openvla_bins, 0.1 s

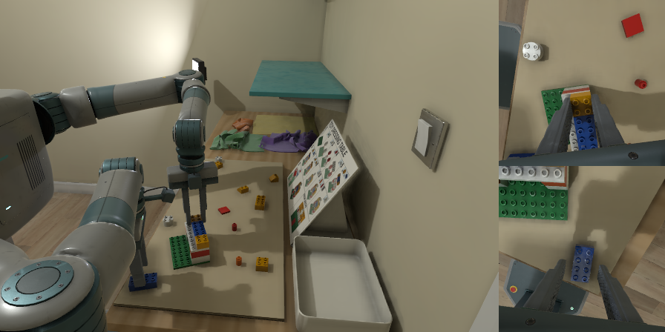R -258 250 734, -1 90 44, 21 43 -88, 52. L -154 151 886, -1 90 44, 95 -12 28, 30. Base. Camera 1384, 2 -90 -44

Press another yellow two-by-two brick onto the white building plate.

128 135 132 128 128 128 104 128 124 126 128 128 128 0 128 128 128
